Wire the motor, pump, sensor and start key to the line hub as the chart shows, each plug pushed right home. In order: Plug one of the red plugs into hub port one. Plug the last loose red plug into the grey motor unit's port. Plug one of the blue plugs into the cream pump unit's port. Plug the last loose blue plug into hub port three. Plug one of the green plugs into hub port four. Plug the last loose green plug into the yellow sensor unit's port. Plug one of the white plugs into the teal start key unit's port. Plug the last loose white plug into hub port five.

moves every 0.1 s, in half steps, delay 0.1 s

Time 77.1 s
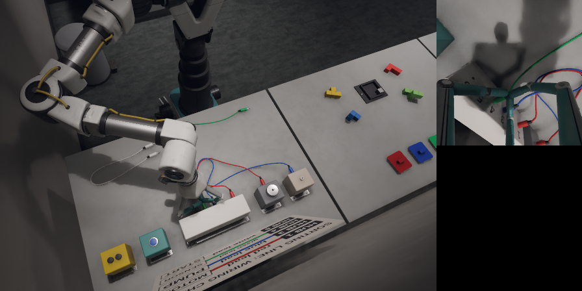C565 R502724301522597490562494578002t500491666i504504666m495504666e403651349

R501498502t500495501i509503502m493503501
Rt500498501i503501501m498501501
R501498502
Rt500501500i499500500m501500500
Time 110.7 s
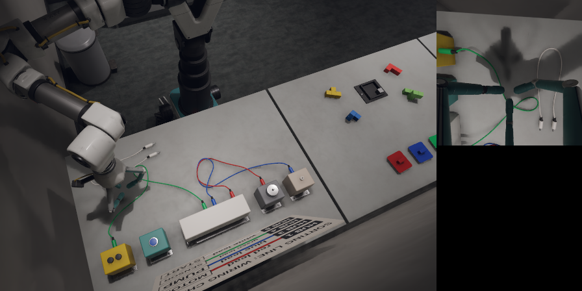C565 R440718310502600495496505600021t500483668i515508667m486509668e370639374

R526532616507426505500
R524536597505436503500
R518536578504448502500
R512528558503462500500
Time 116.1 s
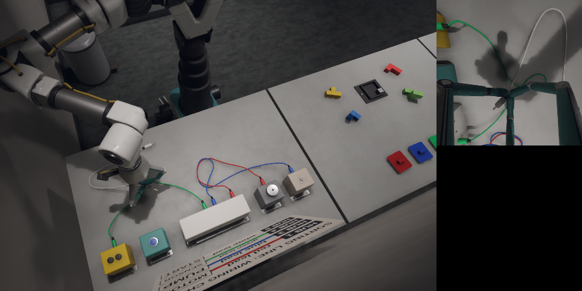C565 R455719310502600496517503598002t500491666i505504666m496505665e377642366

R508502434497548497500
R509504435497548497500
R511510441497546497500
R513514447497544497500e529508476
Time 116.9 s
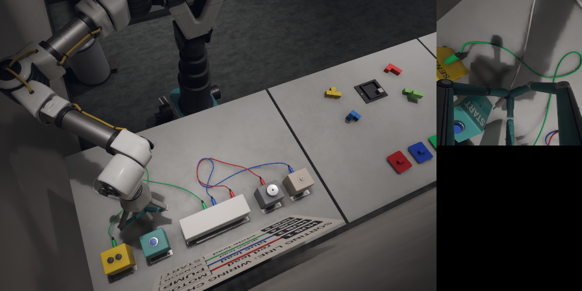C565 R458723292503600494560503580002t500491666i505504666m496505665e387644358

R503506495e506504495
hold
hold
hold
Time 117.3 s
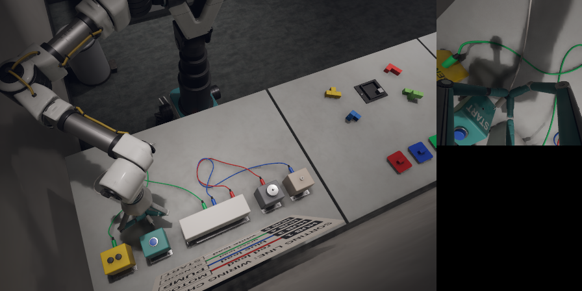C565 R458725291503600494564503577002t500491666i505504666m496505665e388645357

hold
R503496500499504498500
R502498499499508498500
R503498495499516498500
R502498490497522497500
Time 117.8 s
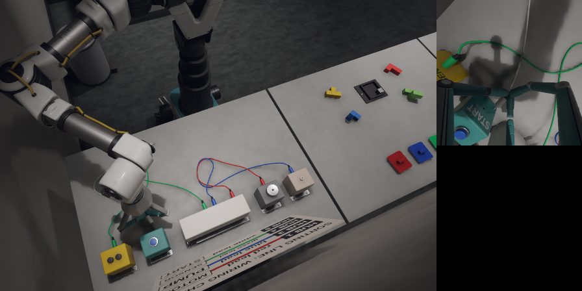C565 R459725290503600493566503575002t500491666i505504666m496505665e388645357

R504498489497524497500
R503498487497524497500
R504498489497520497500
R505498488
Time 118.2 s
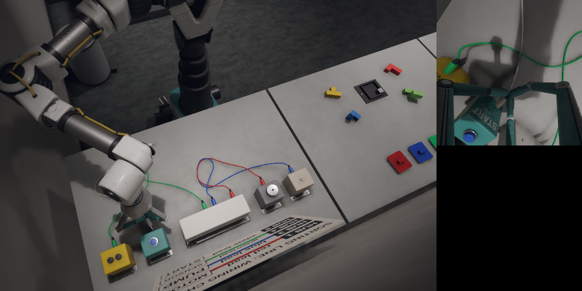C565 R459725288504600492575503566002t500491666i505504666m496505665e388646357

R507496489499508498500
R507496489
R506496492
hold
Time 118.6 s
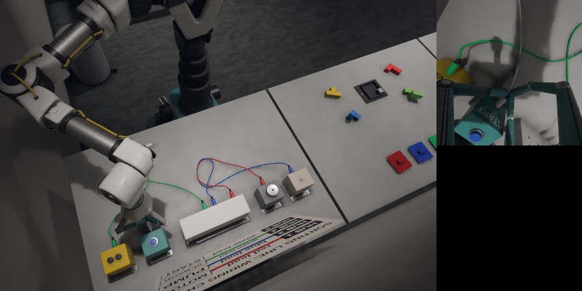C565 R460725286504600491578502563002t500491666i505504666m496505665e389646356

hold
Rt500509496i491494495m508493495
Rt500510495i490493493m509492494
Rt500511494i488492492m511491493
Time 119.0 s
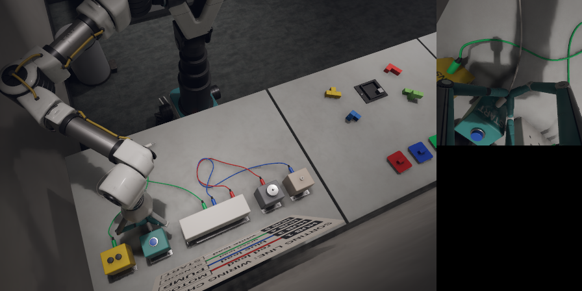C565 R460725285504599491578502562001t500491666i505504666m496505666e390646356

Rt500512493i487492491m511491492
R503496500498496501500
R506496498498492501500
R509496495498488501500
R509494492498486501500
R511494491498486501500
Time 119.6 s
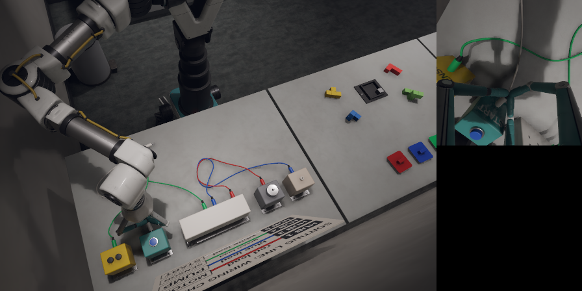C565 R460725285504599491576503565001t500492666i505504666m496505665e390646356

R510494490498486501500
R511494488498488501500
R511494485
R511494485500494500500
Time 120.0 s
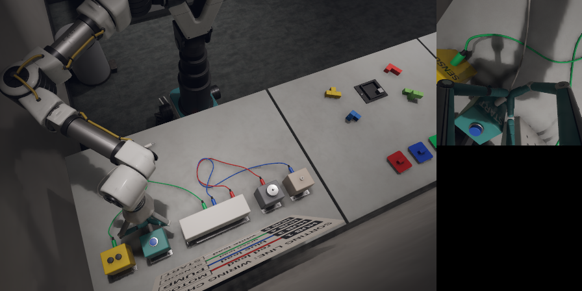C565 R461725284504599490571504570001t500492666i505504666m497505665e391647355

hold
hold
hold
hold
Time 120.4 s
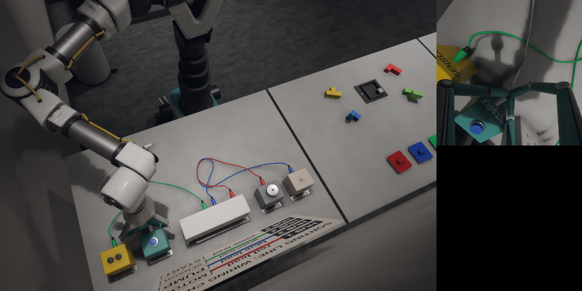C565 R461725283505599490570504571001t500492666i505505666m497505665e392647354

R506494498
R504494502
R502494506
R501496507
R501496507
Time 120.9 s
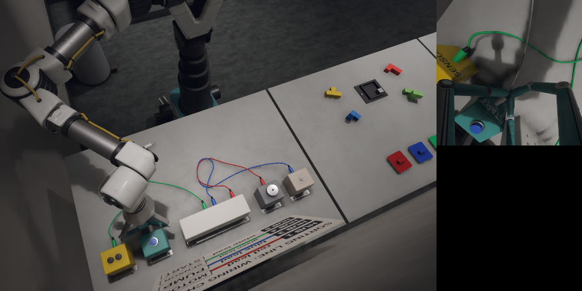C565 R462724283505599490570504571001t500492666i505504666m496505665e392647355

R499496508
hold
hold
R501496507
hold
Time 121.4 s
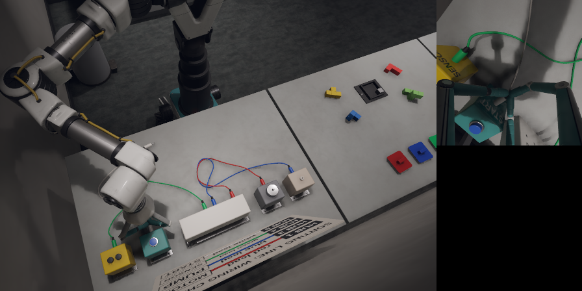C565 R461724284505599491570503572001t500492666i505504666m496505665e391647355

hold
R500496503
hold
hold
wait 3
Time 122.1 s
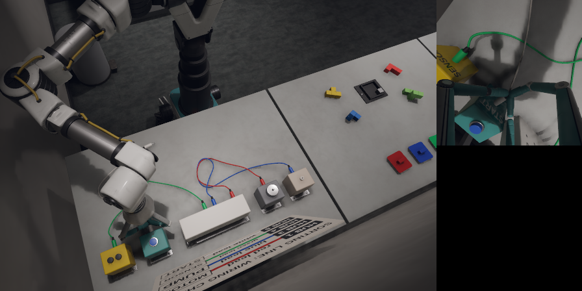C565 R461724284505599491570503572001t500492666i504504666m496505665e391647355

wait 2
Ri488492492
Rt500507496i493495495m506494495
Rt500499500i502500500m497499500
Rt500494502i507503502m492502502
Rt500494502i509503502m491503502
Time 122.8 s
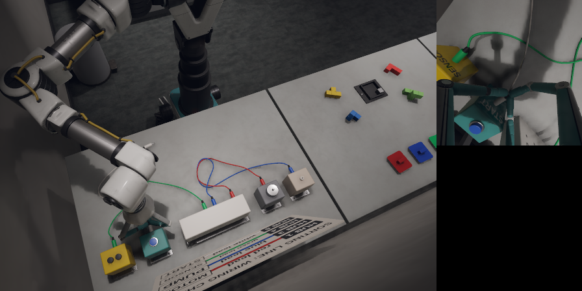C565 R461724284505599491570503572003t500490666i505504666m494505666e391647355

Rt500495501i509503501m492503502
Rt500499500i503502500m498501500
hold
Ri498500500
Ri499499500m501500500
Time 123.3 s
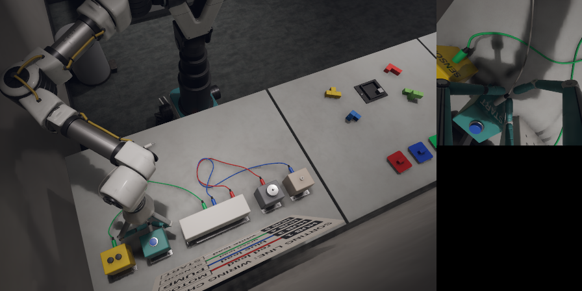C565 R461724284505599491570504572017t500485668i513508667m487507667e391647355

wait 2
R499486508t500498500i502501500m498501500
R496474517501496502500
R490456532500484503500
R482448551501466504500
R473456577501448507500
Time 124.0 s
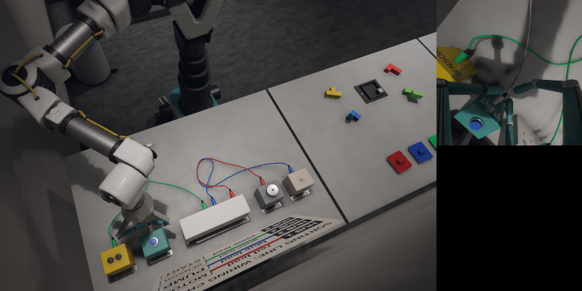C565 R461722286504599491568504573020t500483668i514508667m486508667e390646356

R465474602502434509500
R462492620504424507500
R459502630504420507500
R459506633504418507500
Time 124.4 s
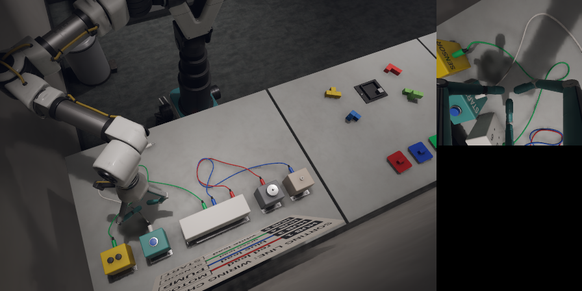C565 R456717299503600492541506591021t500483668i515508667m486508667e381643362

R459508635505418509500
R459514635506418508500
R461518631507420505500
R464526623507424505500
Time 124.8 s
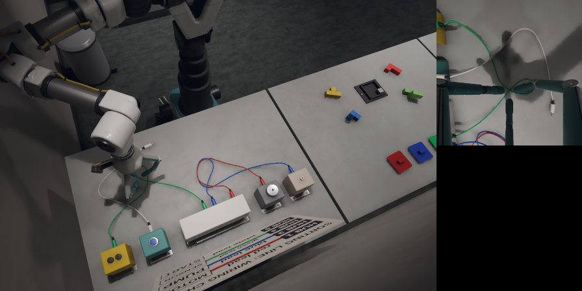C565 R449718320501600495497505600021t500483668i515508667m486509667e371640373

R467532611505428503500
R473536593505438503500
R479534575504450502500
R485528554504464502500
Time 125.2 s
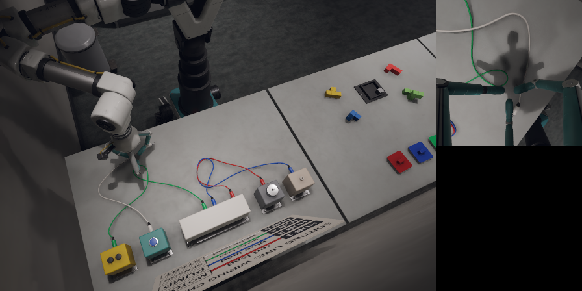C565 R443723338501600498458502591021t500483668i515508667m486509667e364637384

R489520537503476500500
R495510522501486502500
hold
hold
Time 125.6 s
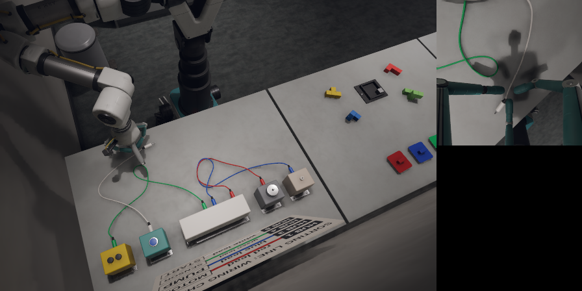C565 R441727345500600500444500583021t500483668i515508667m486509667e361635387

hold
hold
R508502506500496500500
R512504511502494499500
R512504511502494499500
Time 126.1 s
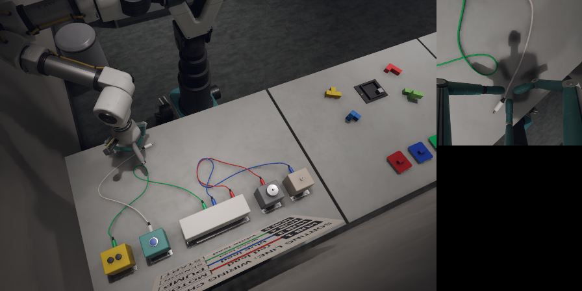C565 R441728346500600500443500582021t500483668i515508667m486509667e362635387

Re500510500
R504500505500498500500
hold
hold
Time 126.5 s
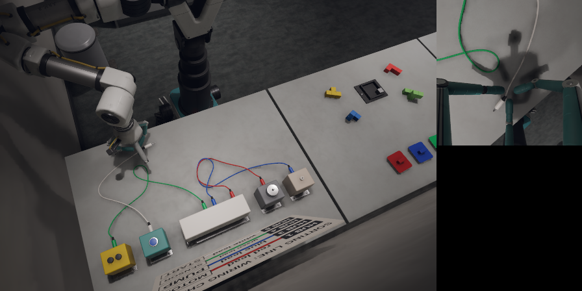C565 R443729347500600501440500580021t500483668i515508667m486509667e362636386

hold
hold
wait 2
Re500490500
R501500502e502482499
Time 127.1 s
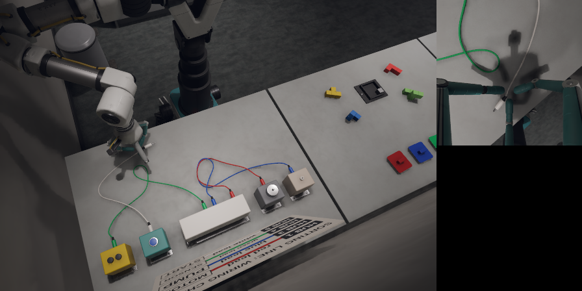C565 R443729347500600500440500580021t500483668i515508667m486509667e362636386

Re503474495
Re503468495
Re505464493
Re505462493
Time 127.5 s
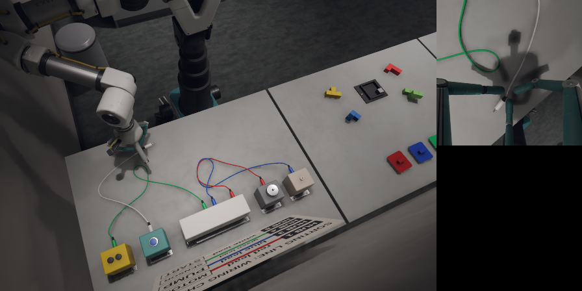C565 R443729347500600501440499580021t500483668i515508667m486509667e363633385

R500498503e505462493
Re506464495
R501496504e505466496
Re503472497
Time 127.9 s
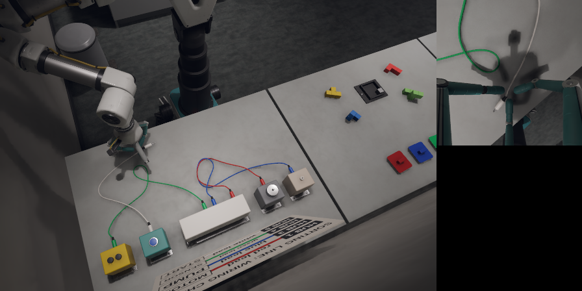C565 R443729347500600501440499580021t500483668i515508667m486509667e364628384

R501496504
hold
hold
hold
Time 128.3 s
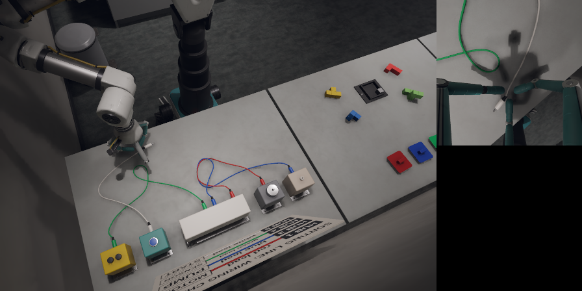C565 R443729347500600501440500580021t500483668i515508667m486509667e365624383

R505498506500496500500
R510500510498494501500
R518508519498488501500
R523516522498486501500
R521520519
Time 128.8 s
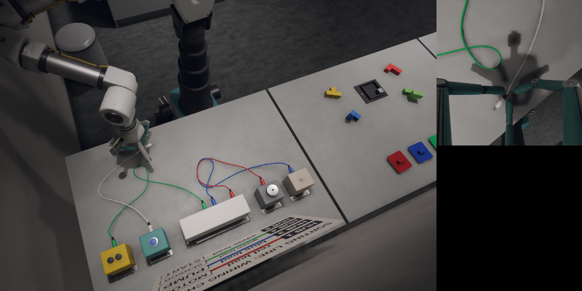C565 R444730348500600500437500578021t500483668i515508667m486509667e365625382

R513518513500492500500
R505512506
hold
hold
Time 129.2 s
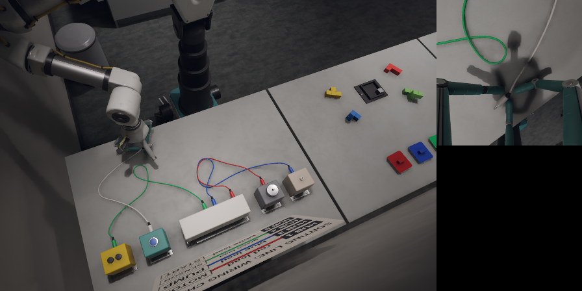C565 R446733350499600500434500575021t500483667i515508667m486509667e367627380

Rt500503500i498499500m502499500
Rt500505500i496498500m504498500
Ri496498500m504497500
Rt500504500i496498500m504497500
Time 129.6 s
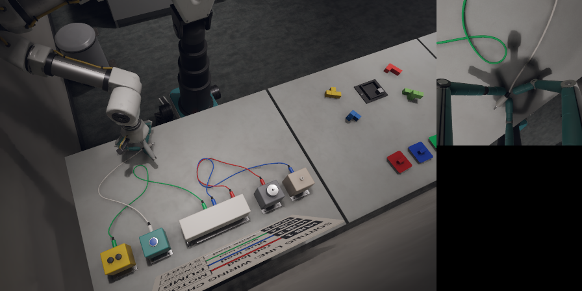C565 R446733350499600500434500575014t500488667i512507667m488507667e367627380

Rt500504501i496498500m499500500
Rt500499501i496498500m499500500
Ri496497500
Rt500498500i496497500
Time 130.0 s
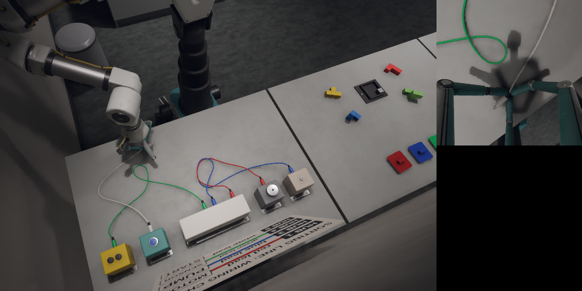C565 R446733350499600500434500575010t500490668i508505668m488507668e367627380

Ri495497499
Ri495497500
Ri495497500
Rt500503499i497498498m504498498
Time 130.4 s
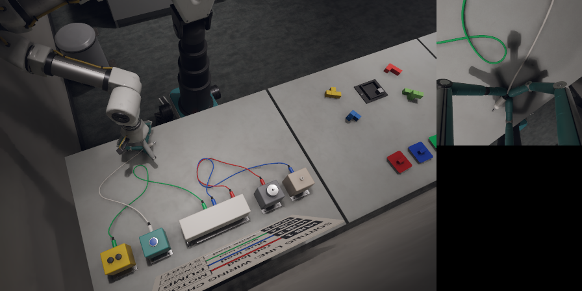C565 R446733350499600500434500575007t500488667i503502668m488507668e367627380

Rt500508496i492495494m510494495
Rt500513492i487492489m515492491
R503498503t500509495i490494493m509495495
hold
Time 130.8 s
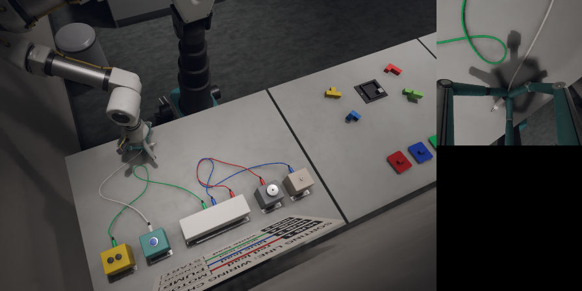C565 R446733350499600500434499575000t500491666i502502666m494504665e367627380

hold
hold
R501486502
R503474500499502498500
R512458493499512498500
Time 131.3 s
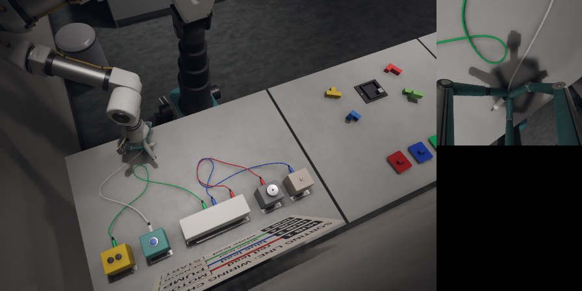C565 R446733350499600500434499575001t500491666i502502667m494504665e367627380

R523448484500522497500
R534444472499534496500
R542446463501542494500
R548452458501546494500
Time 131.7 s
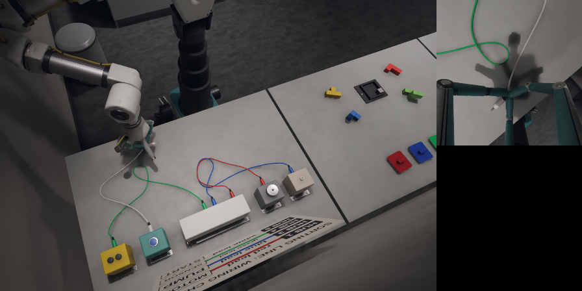C565 R449726348501600500441501581001t500491666i502502667m494504665e367626380

R554460455502550496500e528500464
R555472454503550495500
R560480450502550493500
R560488447502550493500
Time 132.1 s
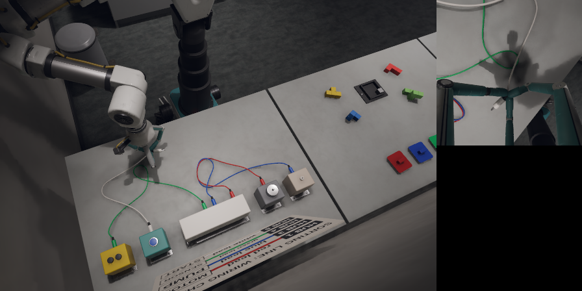C565 R457720340504600500464501593000t500491666i502502667m494504665e371626374

R562494446502550493500
R562496446503550495500
R562498446503550495500
R563498448503550495500
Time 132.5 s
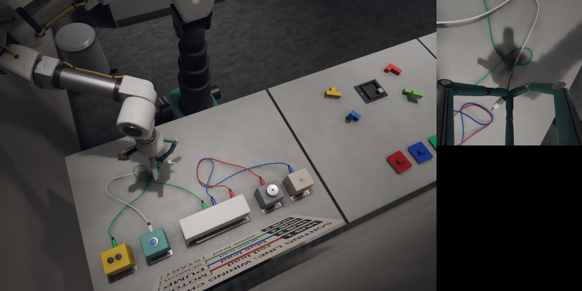C565 R467719332507600500491500600000t500491666i502502667m494504665e378628367

R563498448502550493500
R563498448502550493500
R560498447505550493500e547508466
R562498446505550493500
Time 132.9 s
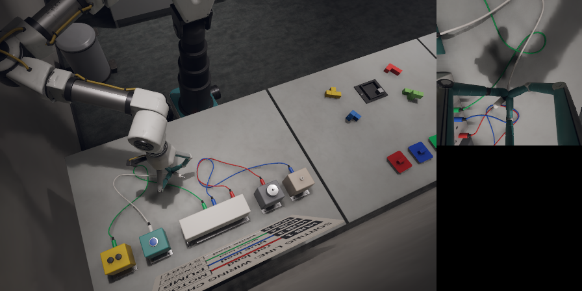C565 R476719323510599500518498598000t500491666i502502667m494504665e386631361

R561500445505550493500
R555508447505548493500
R547514450505546493500
R537520457506540495500i490494494
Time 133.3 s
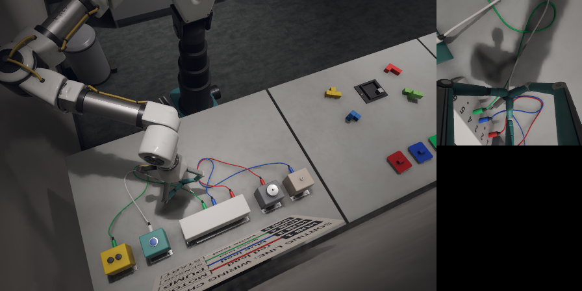C565 R486719314514599500544494590000t500491666i502502667m494504665e395633355

R528522464505534496500t500508496
R517518473503524497500
R510514484500516497500
hold
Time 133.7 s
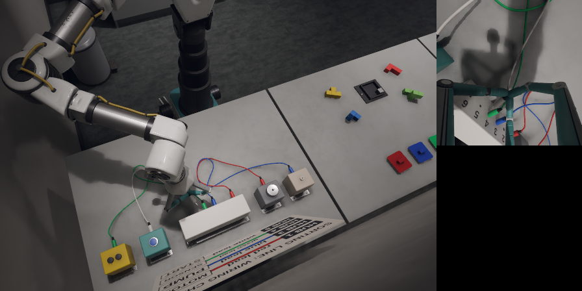C565 R491723307516599500561490579000t500491666i502502667m494504665e401636353

hold
R503498500500502500500
Ri489493493
Rt500509495m507495495
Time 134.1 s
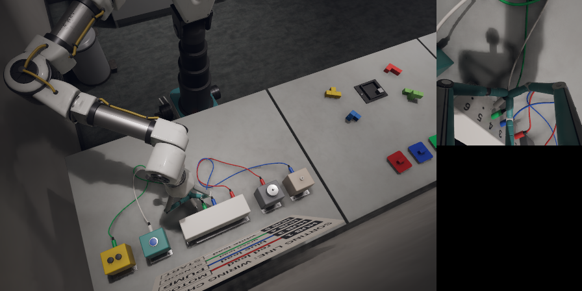C565 R492724306517599500563489577000t500491666i502502667m494504665e401636353

Rm508495495
Ri488493493
R500498503500502500500t500510495m508494495
R501498502503506500500i488492492m509494494
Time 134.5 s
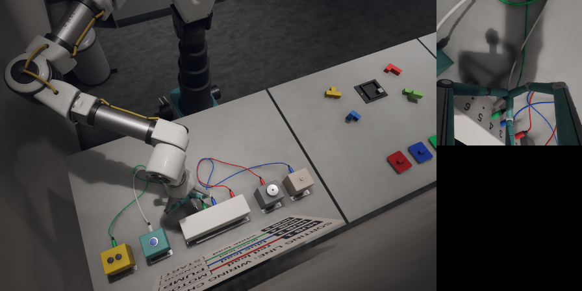C565 R492724306517599500564489576000t500491666i502502667m494504665e402636353

R502496499506512501500i487492492
R503496497507518502500t500511494
R503496495507522502500m510493494
R505496493507522502500i486491491m510493493
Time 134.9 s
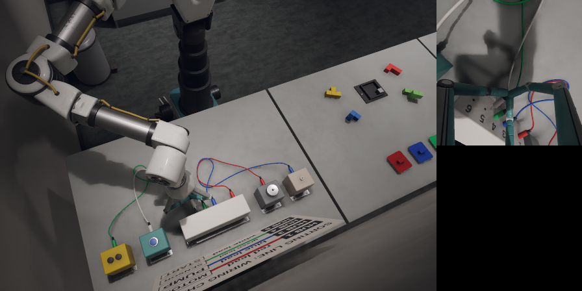C565 R492724305517599502569487572000t500491666i502502667m494505665e402637352

R504496492507518502500
R505496491506514501500m511493493
R507496489t500512493i485491490
R507496489m511492492
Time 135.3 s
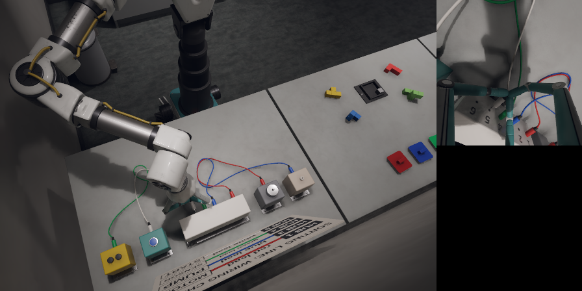C565 R492724304516599504575485564000t500491666i502502667m494504666e404637351

hold
hold
hold
R501498502
hold
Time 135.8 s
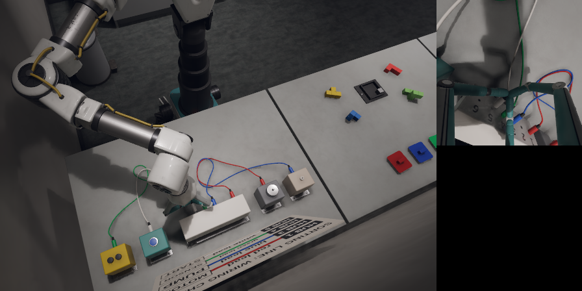C565 R493724302516599504576485563000t500492666i502502667m495505666e406637351

hold
hold
R500498500494494499500
R503496497490488498500
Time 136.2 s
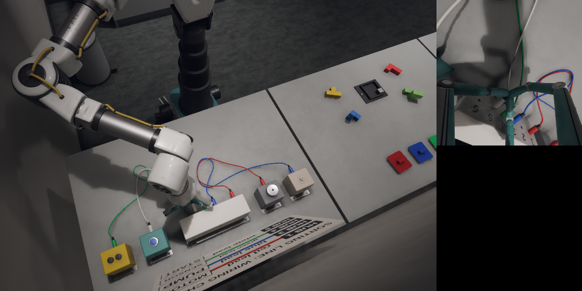C565 R493724302516599504576485563000t500492666i502502667m495505666e406637351

R502498493483482496500
R504498489481480493500
R505498488478478492500
R507498486479480494500
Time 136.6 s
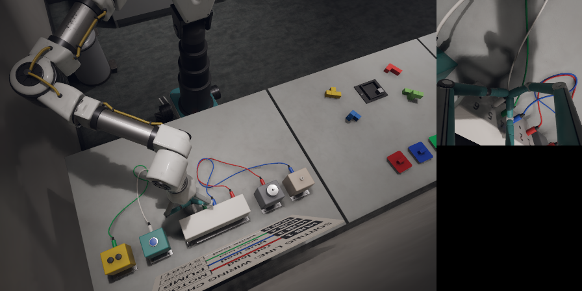C565 R493724301518598498571488570000t500492666i502502667m495505666e404637352

R508496488483482496500
R510496487487488497500
R510496487
R508496488496496498500
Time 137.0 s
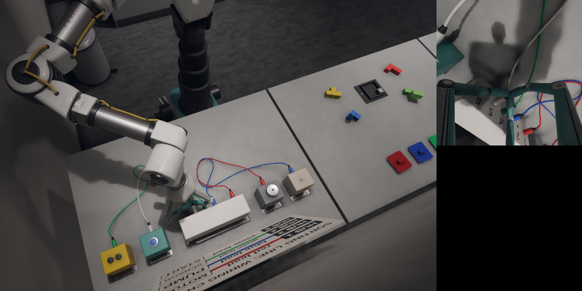C565 R494724299521597491563494577000t500492666i502503666m495505666e401638353

Re505494496
R505494493
hold
hold
